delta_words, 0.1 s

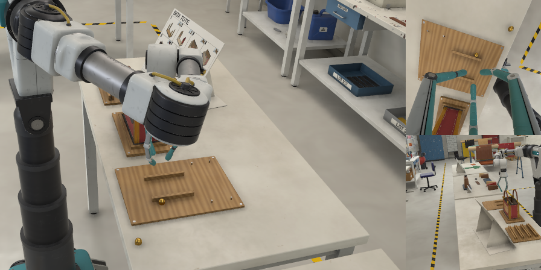R -65 778 1125, 0 100 2, -100 0 -10, 38, tips 0 -25 199, 22 13 199, -22 13 199. Base. Camera 909, 4 53 85, 100 -8 0

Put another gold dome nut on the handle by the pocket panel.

R right 9 down 37 near 28 tipnear 1 cw 6t500501500i500500500m500500500 B500500500
